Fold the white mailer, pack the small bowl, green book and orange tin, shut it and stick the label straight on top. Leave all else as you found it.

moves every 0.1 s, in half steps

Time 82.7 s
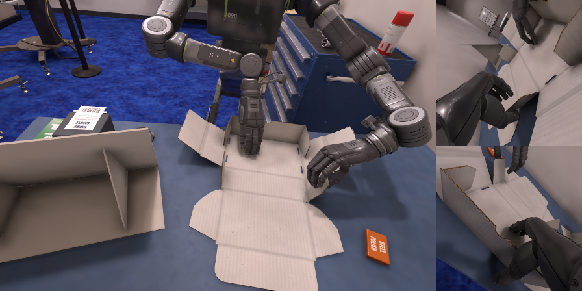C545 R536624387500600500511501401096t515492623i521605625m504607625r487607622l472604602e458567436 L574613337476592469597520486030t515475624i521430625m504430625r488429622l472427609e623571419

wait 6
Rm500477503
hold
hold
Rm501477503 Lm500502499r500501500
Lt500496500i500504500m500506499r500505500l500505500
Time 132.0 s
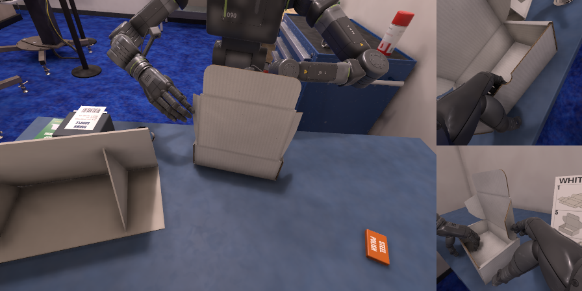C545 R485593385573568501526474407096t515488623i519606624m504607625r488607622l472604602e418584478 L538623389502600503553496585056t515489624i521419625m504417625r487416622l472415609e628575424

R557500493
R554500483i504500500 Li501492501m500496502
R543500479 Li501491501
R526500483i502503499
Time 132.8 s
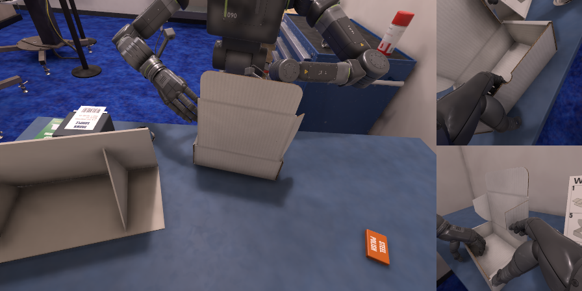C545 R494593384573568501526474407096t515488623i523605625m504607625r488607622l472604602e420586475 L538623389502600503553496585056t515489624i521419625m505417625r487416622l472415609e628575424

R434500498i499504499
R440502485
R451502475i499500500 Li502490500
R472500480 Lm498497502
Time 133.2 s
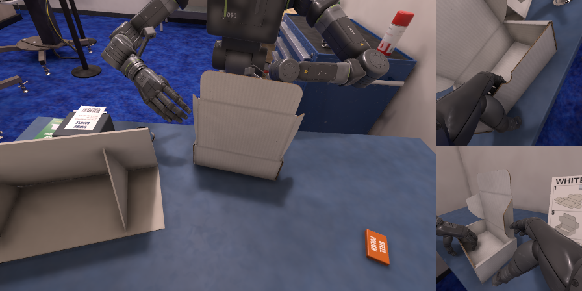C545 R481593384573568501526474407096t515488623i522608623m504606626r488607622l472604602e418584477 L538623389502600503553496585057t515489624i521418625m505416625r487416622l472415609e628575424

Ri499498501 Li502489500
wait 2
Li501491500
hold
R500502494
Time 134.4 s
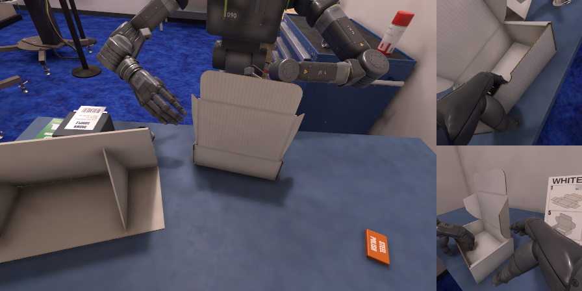C545 R478593382573568502526474407096t515488623i521606624m504606626r488607622l472604602e418584476 L538623389502600503553496585058t515489624i522415626m503417625r487416622l472415609e628575424

R466458499501502502500t500508501i500491501m500491499r500491500l501494503e478472503 Li499496499
R450422496500506506500t500511501i500489501m500489500r500489499l501492504e464450500
R482402479500518519500t500512500i500488500m500488500r500490499e469434479 Li499497500m500495502
R528398458500530532500t499512500i500488500m500488500r500489500l500494503e488426447 Li499498500m501495502
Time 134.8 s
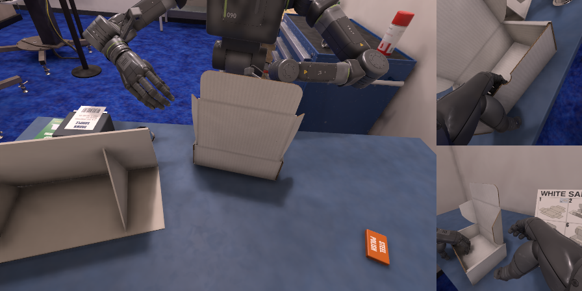C545 R472580380568573497522476406079t516500624i521593625m504594625r488595621l473597606e413575475 L538624389502600503553496585058t515489624i521415625m503418625r487416622l472415609e628576424

R555394445500534536500t499511500i500490500m500489500r500489500l500492503e511422422 Li499498501
R564398442501536538500t500514500i500494500m500497500r500493500l500491502 Lm501494502
R571402441501538538500t500502500i500499500m500499500r500499500l500499500 Li499499501m501494502
R578418443499536539500t501506500i500496500m500497500r500499500l500498500
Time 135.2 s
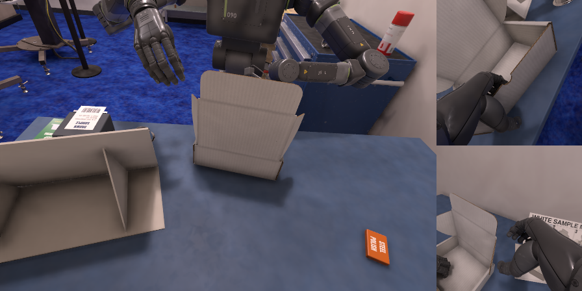C545 R483559368544588483503480402057t515513624i521584625m504586625r488585621l473588609e419558456 L538623389502600503553496585057t515489624i522415626m504418625r487416622l472415609e628575424

R599452449500534542500t500498500i500499500m500497500l500498500 Li498499500
R610490457504530541500t500498500r500498500 Li498500500
R595524469502520531500
R565540486501510516500 Li498500500
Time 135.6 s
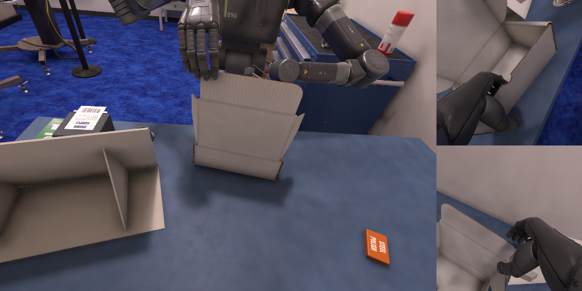C545 R503555359514596478489479403056t515511624i521583625m504583625r488584621l473586609e440545438 L538623389501600503553497584057t515489624i521415626m504418625r487416622l472415609e627576424

R532530514500504506500 Li498501500m501493502
R515512537
R508500548e484502508
R509500550e484500508 Li499501500
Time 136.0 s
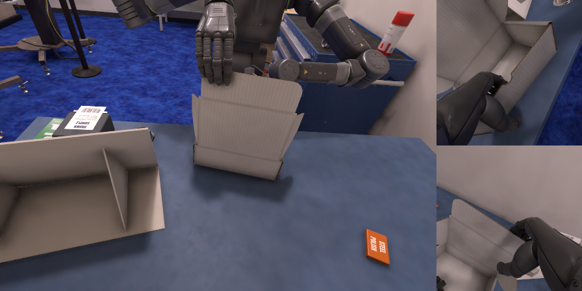C545 R508558365511597477487478403057t515511624i521583625m504583625r488583622l473586609e442547437 L538623388502600503553496585057t515489624i521416625m504418625r487416622l472415609e628576424

R510504547e487504506 Li499502500m500492502
R510510547498498501500e489508506
R510512547496498501500
R509514550494498502500 Li499503500
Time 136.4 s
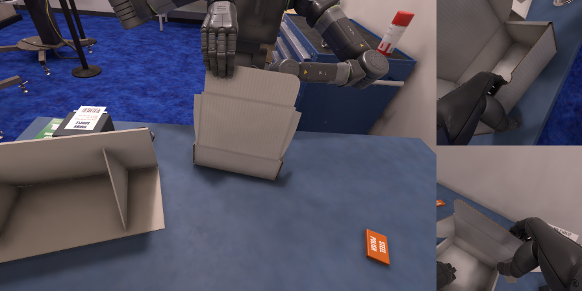C545 R510560376511596475488476404058t515511624i521584625m504583625r488583622l473586609e439549438 L538624388502600503553496585057t515489624i521416625m504418625r487416622l472415609e627576424

R509526556490494501500
R508540559487488500500i500498500 Lm500491502
R504550547492484496500 L506522504
R500554530497482492500i500496500m500498500 Li499504501
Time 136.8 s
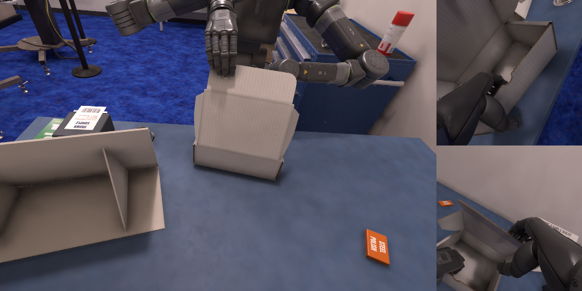C545 R512565386513594468493468405060t515511624i521586625m504585625r488584621l473586609e433555443 L538624388502600503553496585057t515489624i521416625m504418625r487416622l472415609e627576424

R495560515500476487500i500495500m500497500e451544549 Lm499491502
R490560501499472484500m500496500
R487552492497476486500 Li500505500
R487544486500480487500i500501500m500496500
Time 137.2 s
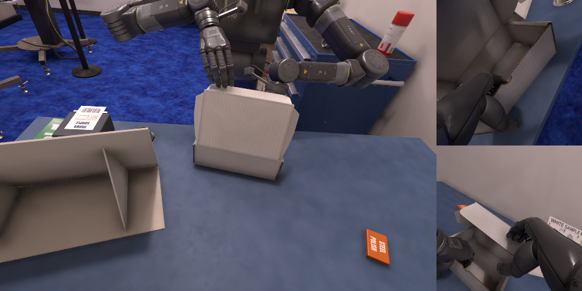C545 R511575389527590467508464407056t515511624i521581625m504582625r488584621l473586609e424564453 L538623389502600503553497585058t515489624i520415626m504417625r487416622l472415609e628576424

R490538482500482489500i500502500m500499500r499499501 Li500506500
R492534482501484491500m500501500 Lm500491501
R493524486502490493500 Li501506500
R497510491503498497500
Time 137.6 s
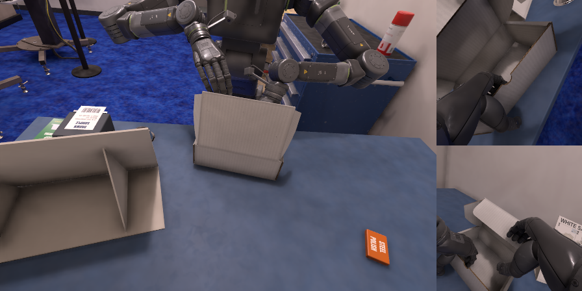C545 R509581387536588469516462409057t515511625i521583625m504582625r488583622l473586609e420567459 L538623389502600503553497585058t515489624i520416626m504417625r487416622l472415609e628576424

R501490491503508503500 Li501507499
R504474492505514507500 Li500507500
R506468494505516509500 Li500507500
R505462490506518511500r499500500 Lm499492502
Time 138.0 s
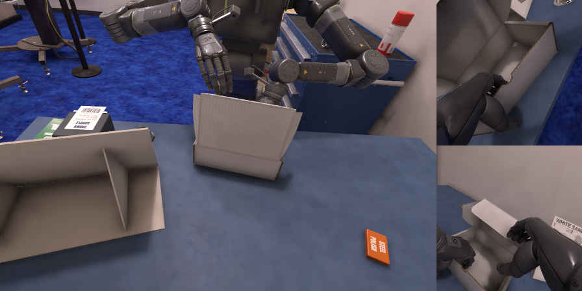C545 R510576386530590469510464407057t515511625i521583625m504583625r488583622l473586609e423564455 L538624388502600503553497585058t515489624i521416625m504416625r487416622l472415609e627576424

R504448475507524514500e542448445
R503434459507526514500 Li500507500
R497434442506516511500 Lm499493502
R491448438
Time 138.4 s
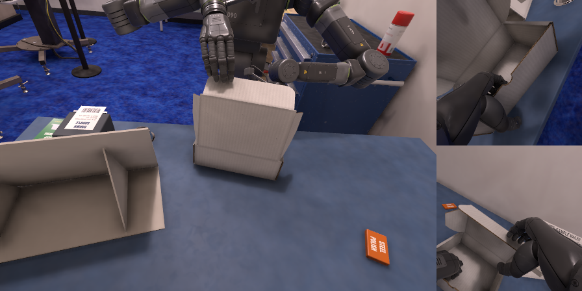C545 R510564379517594469498469405057t515511625i521583625m504583625r487583622l473586609e432553444 L538624388502600503553497585057t515489624i521417625m504417625r487416622l472415609e627575424

R489470457r501500500 Li500507500
R495490485
R499498498
hold
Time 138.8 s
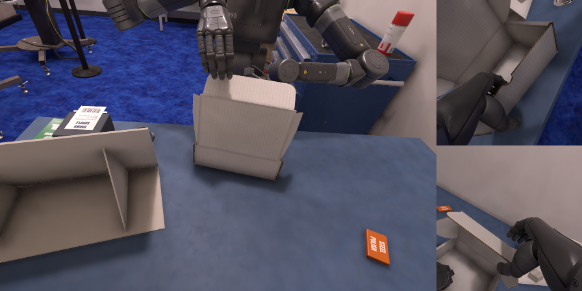C545 R508561373517594470498469405057t515511625i521583625m504583625r488583622l473586609e433551442 L537624388502600503553497585057t515489624i521417625m504417625r487416622l472415609e627576424

hold
hold
R500500500
R499500503
hold
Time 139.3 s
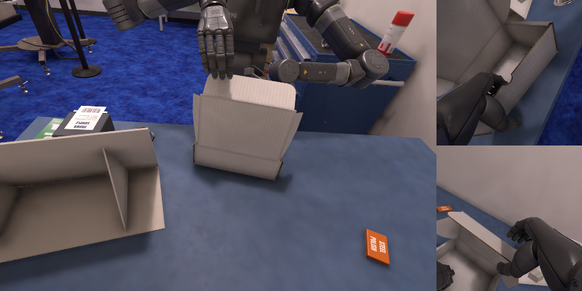C545 R509561374517594469498469405057t515511624i521583625m504583625r488583622l473586609e433551442 L538624388502600503553497585057t515489624i521417625m504417625r487416622l472415609e627576424

hold
R494496502i500501500m500501500r500501500 L506516506
R466478525t500494500i500506500m500507500r500507500l500505500 L506480506t500506500i501500501m499485502r500494500l501497500
R435462550t500488500i500512500m500512500r500512500l500509498 L506438504t500512500i501492501m499478501r500489500l501492499
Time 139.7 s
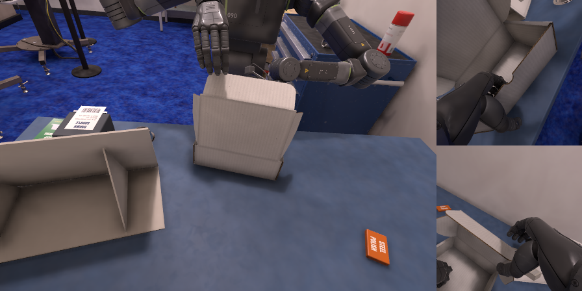C545 R504558377517594469498469405064t515507625i521587625m504587625r488588622l473590609e430551444 L539621389503600505553494585065t515492624i521419626m503406627r487413622l473412609e627575424

R423478578t500488500i500511500m500511500r500511500l500508497e424490561 L500402500t500512500i500485500m499485499r500489500l500492498
R424510592l500505498 L502394506i499488499m501500498l500494498
R434548584504490501500 L524406515m501507499l499495498
R443576567511480502500 L552420520
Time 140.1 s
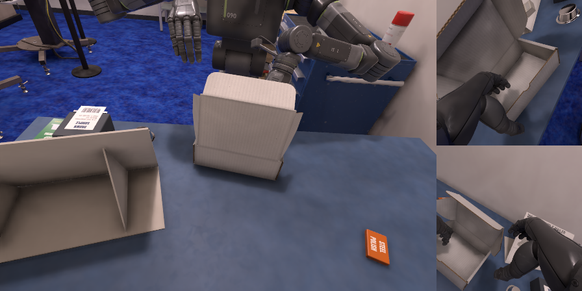C545 R489563394518594472503471404083t515497625i521596625m504596625r488596622l473596606e414552459 L542600390504600506553493585084t515502624i521405625m504402625r487404622l472403606e629567420

R456600543517472505500 L580442523
R466610525517470507500 L600462520501502502500m500501500
R469618515517468507500e474524560 L611480495498510513500e613440598
R471612514517470505500e481516549 L610488464494520525500
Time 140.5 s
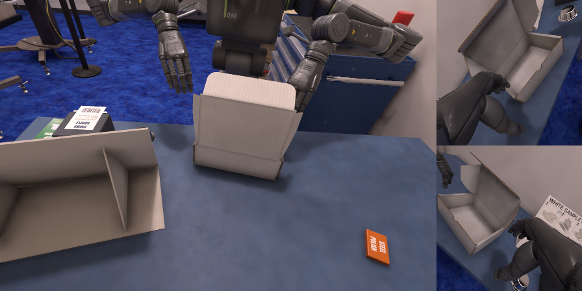C545 R481587399518598488525483405083t515497625i521596625m504596625r488596622l473597606e406559476 L563593391498600505557497582083t515503624i521404625m504404625r487404622l472402606e648556434

R481566511510482503500 L602492441490524531500
R491524505 L591494432488522532500
R498502501500498500500 L559496452492512520500
L522498479496502508500
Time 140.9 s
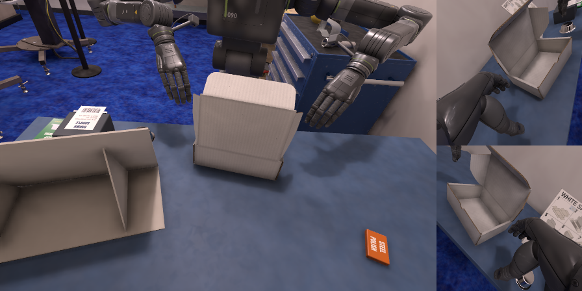C545 R480593401518598491531486406083t515497625i521596625m504596625r488596622l473597606e404560479 L578592380481598500566513574083t515503624i521404625m504404625r487404622l472402606e660546450

hold
hold
hold
hold
hold
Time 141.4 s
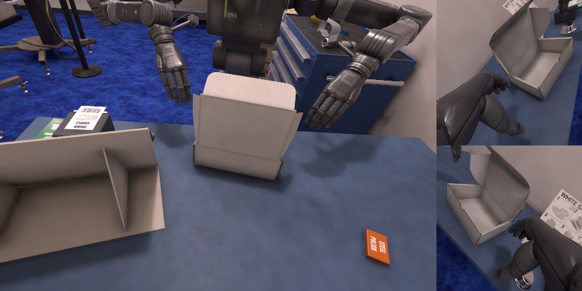C545 R480592400518598491531486406083t515497625i521596625m504596625r488596622l473597606e404560479 L577592380481598500566513574083t515503624i521404625m504404625r487404622l472402606e660546451

R499498503 L499500503
hold
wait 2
R464512483504528505500t500501500
R431524465510556509500
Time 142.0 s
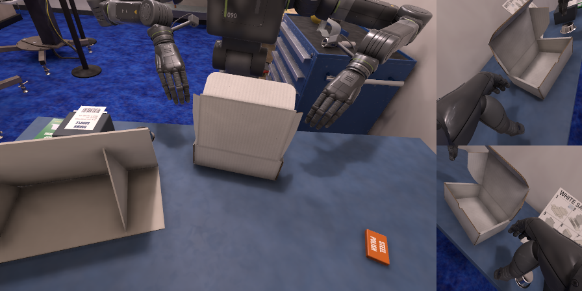C545 R477593399516598491524487404083t515497625i521596625m504596625r488596622l473597606e405560479 L577592380481598500566513574083t515503624i521404625m504404625r487404622l472402606e660546451

R417530457512568509500
R415530456510568511500
R415530456510568511500
R419534456510566511500
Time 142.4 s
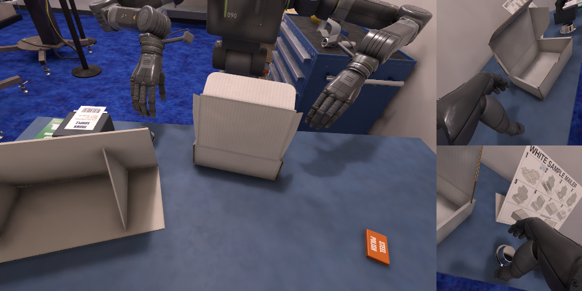C545 R459600390505600494476496403082t515498625i521596625m504596625r488596622l473597606e408563474 L577592380481598500566513574083t515503624i521404625m504404625r487404622l472402606e660546451

R435554465508554510500e523516469
R454572478505536509500
R476552491502520506500
R493520498 L499496503
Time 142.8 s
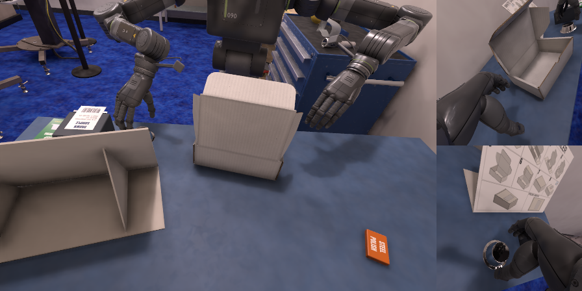C545 R449612385499600498450498414082t515498625i521596625m504596625r488596622l473597606e412567470 L577593380481598500566513574083t515503624i521404625m504404625r487404622l472402606e660546451

R498500501
R499498503
hold
hold
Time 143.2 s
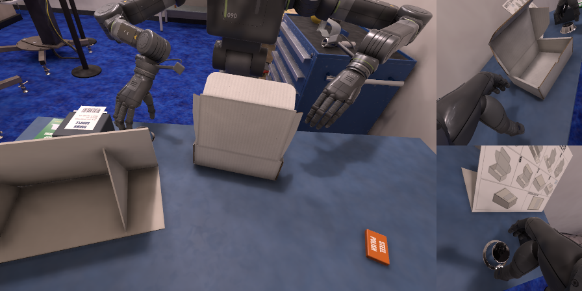C545 R449612385499600498449498414082t515498625i521596625m504596625r488596622l473597606e412567470 L577592380481598500566513574083t515503624i521404625m504404625r487404622l472402606e660546451

R499524503t500505500i500494500m500494500r500495500l500495502
R501548502t500510500i500489500m500489500r500489500l500490503
R501552502t500511500i500488500m500488500r500489500l500490502
R500536500t500511500i500488500m500488500r500489500l500490501
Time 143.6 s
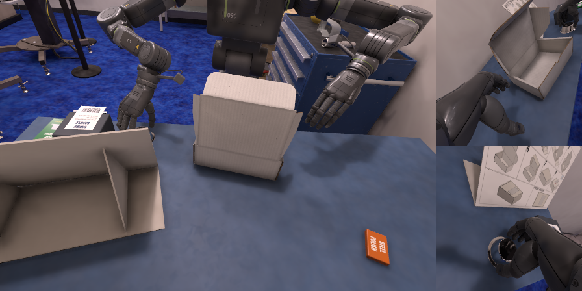C545 R449621385499600498449498414060t515509625i521584625m504584625r488585622l473586609e413571470 L577592380481598500566513574083t515503624i521404625m504404625r487404622l472402606e660546451

R499524503t500510500i500488500m500488500r500488500l500489500
R499514503t500510500i500489500m500489500r500488500l500489500
Rt500501500i500499500m500501500r500495500l500495500
Rt500508499i500498499m500500499r500499500
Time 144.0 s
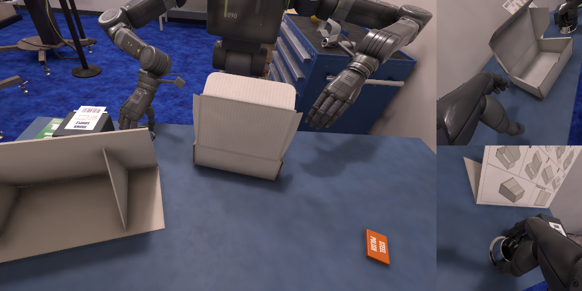C545 R449623385498600498449497414051t515512625i521577626m504578626r488573622l473575609e414572471 L577592380481598500566513574083t515503624i521404625m504404625r487404622l472402606e660546451

Rt500515498i500495499m500498499
R499504503t500517498i499492499m500495499
Rt500518498i499489499m500493499r500499500l500499500
Rm501492499r500497500l500498500
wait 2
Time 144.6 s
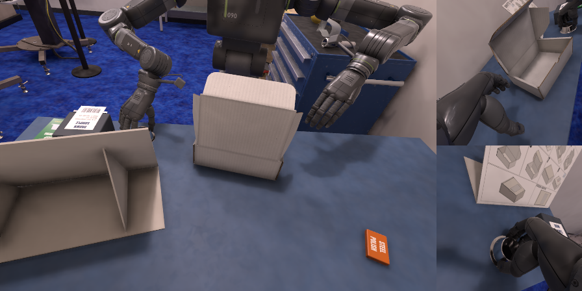C545 R449623385499600498449497414049t515514625i521578625m504579625r488571622l473574609e414572471 L577592380480598500566513574083t515503624i521404625m504404625r487404622l472402606e660546451

R499480503
R501452502
R508416504500498500500e490464489
R525400510500492500500e490458484
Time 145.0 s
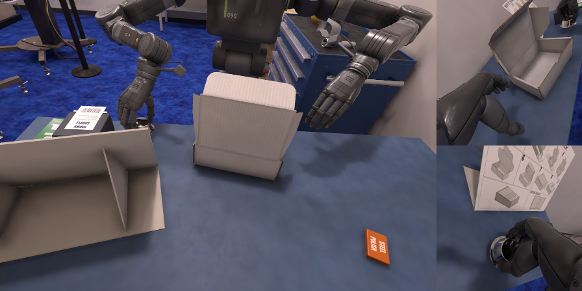C545 R450611385499600498450497413048t515514625i521576626m504578625r488571622l473574609e413569470 L577592380481598500566513574083t515503624i521404625m504404625r487404622l472402606e660546451

R565414522500482500500e502470476
R602444532502472499500e517490469
R623458538502468499500e528498458
R628460538500468500500e536498451
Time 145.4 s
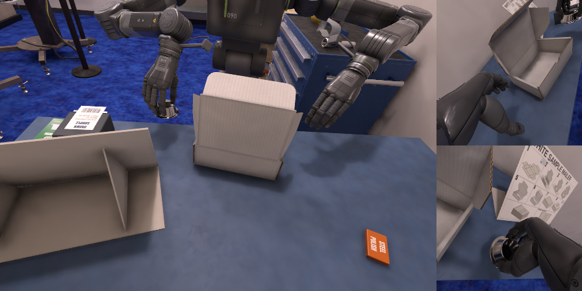C545 R472599392499600498468498405048t515514625i521576626m504578625r488571622l473574609e415565463 L577592380481598500566513574083t515503624i521404625m504404625r487404622l472402606e660546451

R628466532500468500500e546496444
R629472525502464499500
R630480514502458499500
R633484504499450498500
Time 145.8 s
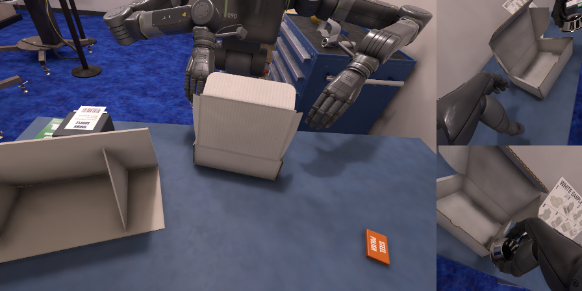C545 R500594396499600498496498400048t515514625i521576626m504578625r488571622l473574609e427564451 L578592380481598500566513574083t515503624i521404625m504404625r487404622l472402606e660546451

R632494496499446498500
R633500487500444500500e574496451
R633504481499444498500e579492453
R627506475499446498500e579492460
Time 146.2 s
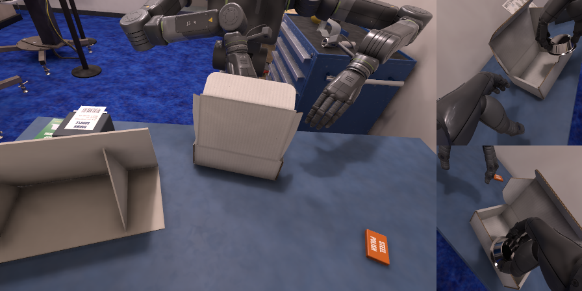C545 R525594393500600498532498405048t515514625i521576626m504578625r488571622l473574609e443564440 L577592380481598500566513574083t515503624i521404625m504404625r487404622l472402606e660546451

R595514452499456498500
R560524428499468498500
R521544421499484498500
R495562430
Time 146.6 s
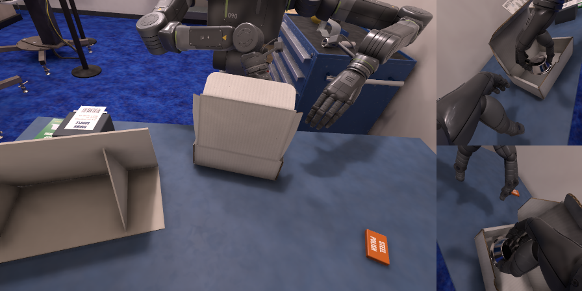C545 R541600380500600499554499416048t515514625i521576626m504578625r488571622l473574609e456564435 L578592380481598500566513574083t515503624i521404625m504404625r487404622l472402606e660546451

R484574455
R488580477
R492576488497500499500
R493564492
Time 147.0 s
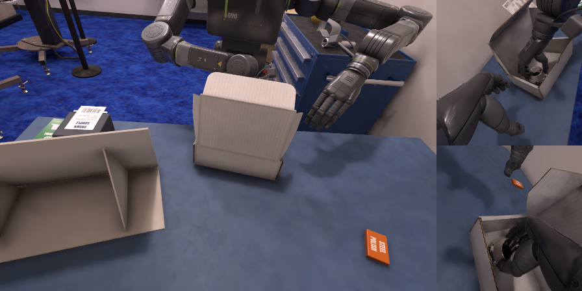C545 R539618373501600499554498416048t515514625i521576626m504578625r488571622l473574609e458571437 L577592380481598500566513574083t515503624i521404625m504404625r487404622l472402606e660546451

R497544497t502517497m500493498e505516507
R498528501
R498510501
Rr500498499
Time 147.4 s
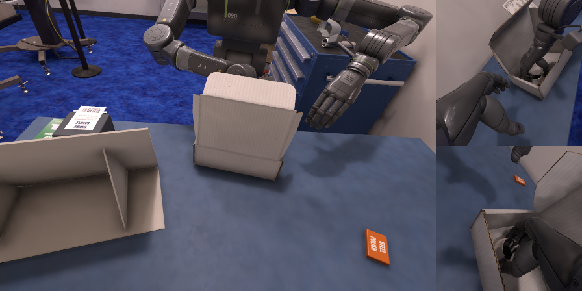C545 R539622373501600498554498416048t515514624i521576626m504578625r488571622l473574609e459573438 L577592380481598500566513574083t515503624i521404625m504404625r487404622l472402606e660546451

hold
hold
R498498501
hold
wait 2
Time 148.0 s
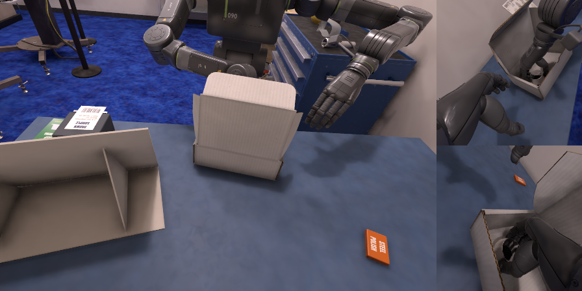C545 R539622373501600498554498416048t516514624i521576626m504578625r488571621l473574609e459573438 L577592380481598500566513574083t515503624i521404625m504404625r487404622l472402606e660546451

R499498503500500500500
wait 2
Rt500517498
Rt500512499i500494499m500495499r500499500
Rt500504500i500498500m500499500r500499500
Rt500499500i500501500m500501500r500501500l500501500
